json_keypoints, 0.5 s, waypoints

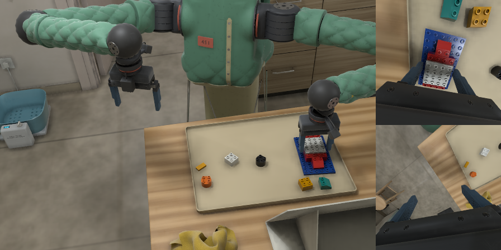R 728 -103 263, 0 0 -100, 0 100 0, 110. L 598 404 43, 1 0 -100, 27 -96 0, 74. Camera 1606 334 1067, -69 -23 -68, -25 97 -8
{"right": {"points": [728.4, -102.9, 383.5, 728.2, -168.2, 263.6, 728.2, -38.2, 263.3]}, "left": {"points": [597.4, 403.6, 162.9, 610.6, 358.8, 42.8, 585.6, 449.0, 42.9]}}

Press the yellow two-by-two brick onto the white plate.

{"right": {"points": [728.0, -103.5, 383.5, 727.8, -168.9, 263.7, 727.9, -38.9, 263.3]}, "left": {"points": [620.4, 398.9, 186.8, 635.1, 354.4, 66.8, 607.1, 443.8, 66.8]}}
